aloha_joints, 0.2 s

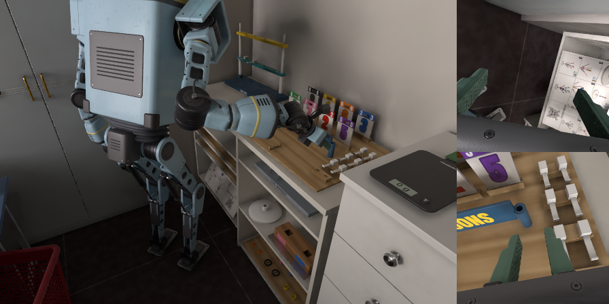R joints -49 16 65 110 78 -38 -22, 64 -693 874, 59 -40 -70, -56 -83 0, 30. L joints 1 26 -48 46 -137 -22 -114, 132 298 441, 55 -22 -80, 66 -48 58, 110. Torso joints 474. Base. Camera -882 -819 1435, 74 39 -55, 45 -89 -3
[0.014, 0.445, -0.837, 0.795, -2.396, -0.378, -1.996, 1.00, -0.859, 0.277, 1.132, 1.912, 1.367, -0.658, -0.391, 0.27, 0.474, 0.000, 0.000, 0.000]

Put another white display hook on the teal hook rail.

[0.012, 0.447, -0.832, 0.804, -2.394, -0.374, -2.001, 1.00, -0.840, 0.287, 1.144, 1.800, 1.477, -0.660, -0.544, 0.27, 0.474, 0.000, 0.000, 0.000]
